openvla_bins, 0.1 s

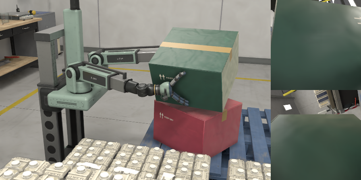R 277 -6 1700, 98 -3 -22, 16 78 60, 126, tips 0 -101 126, 12 102 129, -12 102 129. L 473 -175 1966, 36 27 -89, -30 -87 -39, 126, tips 0 103 125, 12 -102 129, -12 -102 128. Camera 1627, 0 -94 -35

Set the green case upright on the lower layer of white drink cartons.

116 132 115 128 131 129 255 128 128 128 128 128 128 128 128 128 119 132 113 128 131 129 255 128 128 128 128 128 128 128 128 128
